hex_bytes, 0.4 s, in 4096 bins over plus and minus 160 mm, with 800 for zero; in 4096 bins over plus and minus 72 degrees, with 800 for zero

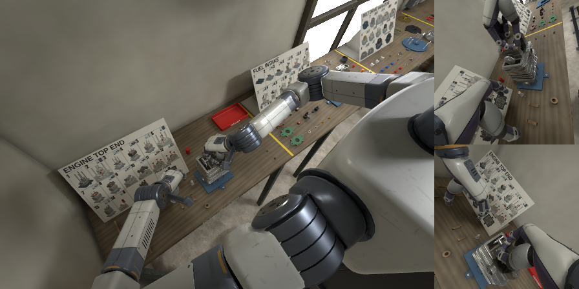R -11 726 399, 0 100 0, -88 0 47, 0, tips 27 39 124, 22 61 125, 7 44 74, -10 40 66, -21 39 60. L -150 780 296, -1 100 0, -22 0 -98, 81, tips 15 2 124, 24 -95 125, 6 -95 125, -10 -40 66, -22 -39 59. Base. Camera 950, 0 84 54, 100 0 0

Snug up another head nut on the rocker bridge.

7FD7FF7F4801803830FFF800800800800800800800800800800800800800800800800800800800800800268800800800800800800800800800800800800800800800800800800
